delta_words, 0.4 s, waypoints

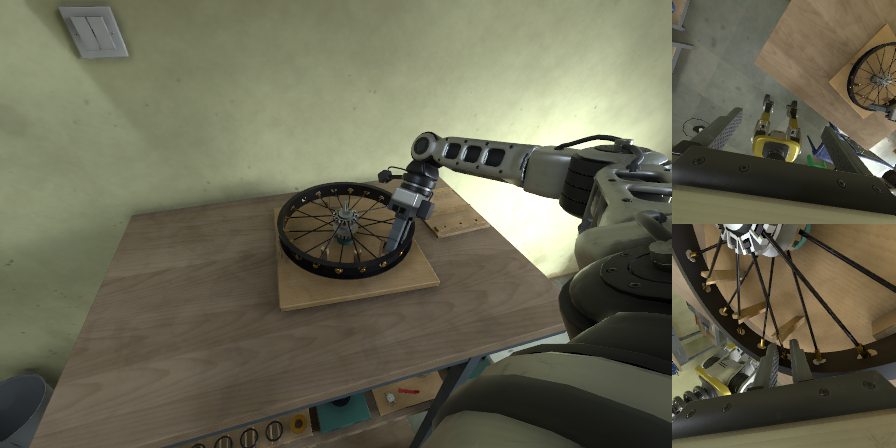R 122 430 455, -33 83 -45, 50 55 66, 17. L -265 -3 163, 0 100 0, 77 0 63, 110. Base. Head -39 39. Camera 507, 0 63 78, 100 0 0

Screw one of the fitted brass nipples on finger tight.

R left 1 down 1 near 2 tipaway 22 cw 4 tipright 22 close 5 L right 0 B500500500 E501500
